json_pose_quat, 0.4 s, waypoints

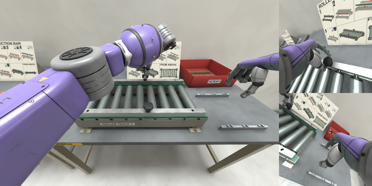R 482 -357 1002, 0 0 -100, 100 0 0, 36, tips 15 12 124, 15 82 126, 7 44 74, -10 41 66. L 684 -30 951, 0 0 -100, -76 -65 0, 13, tips -4 -26 125, 34 -64 126, 7 -44 70, -10 -41 63. Base. Head 0 39. Camera 202 0 1204, 78 0 -63, 0 -100 0
{"right": {"position": [0.482, -0.357, 1.002], "rotation": [0.001, -0.707, -0.708, 0.000], "gripper": 0.036, "thumb": [0.015, 0.012, 0.124], "index": [0.015, 0.082, 0.126], "middle": [0.007, 0.044, 0.074], "ring": [-0.010, 0.041, 0.066]}, "left": {"position": [0.684, -0.030, 0.951], "rotation": [0.000, 0.909, -0.417, 0.002], "gripper": 0.013, "thumb": [-0.004, -0.026, 0.125], "index": [0.034, -0.064, 0.126], "middle": [0.007, -0.044, 0.070], "ring": [-0.010, -0.041, 0.063]}, "base": [0.000, 0.000, 0.000], "head": [0.001, 0.678]}

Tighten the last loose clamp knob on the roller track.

{"right": {"position": [0.481, -0.357, 1.002], "thumb": [0.015, 0.011, 0.124], "index": [0.015, 0.081, 0.125]}, "left": {"rotation": [0.000, 0.908, -0.419, 0.002], "gripper": 0.027, "thumb": [0.014, -0.017, 0.125], "index": [0.015, -0.074, 0.125]}}
